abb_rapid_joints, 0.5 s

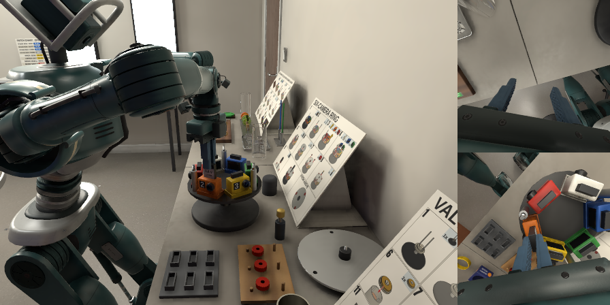R joints 112 25 -103 111 -73 80 -67, 379 -52 187, 0 0 -100, 51 86 0, 10. L joints 134 76 -125 124 -77 92 14, 349 330 197, 0 0 -100, -51 -86 0, 62. Torso joints 411. Base. Camera 424 -774 505, 1 93 -37, 100 -2 -2
T_ROB_R: MoveAbsJ [111.8,25.3,-102.5,111.2,-72.6,80.3,-67.3], vmax, fine, tool0;
T_ROB_R: g_MoveTo 10.0;
T_ROB_L: MoveAbsJ [134.4,76.4,-124.6,123.7,-77.0,92.0,14.0], vmax, fine, tool0;
T_ROB_L: g_MoveTo 62.2;
Set_torso [410.7];
Set_base [0.0,0.0,0.0];

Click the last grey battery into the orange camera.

T_ROB_R: MoveAbsJ [110.6,25.2,-103.4,111.6,-73.9,79.3,-67.0], vmax, fine, tool0;
T_ROB_R: g_MoveTo 0.0;
Set_base [-0.2,0.0,0.0];
